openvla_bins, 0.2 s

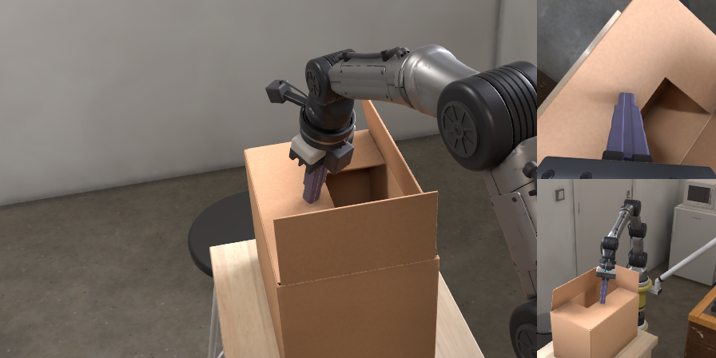R 62 20 1063, -7 58 81, 74 -52 43, 0. Camera 866, -9 -82 -56

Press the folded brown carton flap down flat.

128 128 128 128 128 128 1
